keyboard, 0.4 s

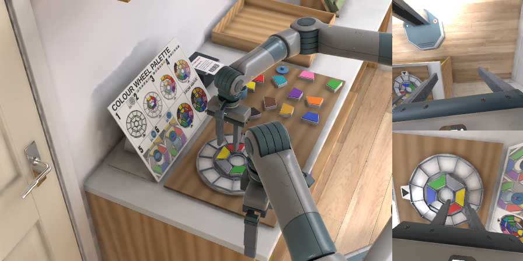R 70 1229 1247, 0 100 0, -86 0 51, 45. L 114 969 723, 0 100 0, -38 0 -93, 128. Base. Camera 1302, -2 68 73, 100 3 0

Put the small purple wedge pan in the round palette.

R> d86 f2 w76 e27 x1
